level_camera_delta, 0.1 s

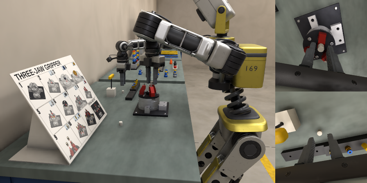R -86 336 1445, 0 100 0, 14 0 99, 30. L 65 265 1168, 0 100 0, 78 0 -62, 26. Base. Camera 1257, 0 26 97, 100 0 0

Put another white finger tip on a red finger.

R500500500 L497479494500500500500
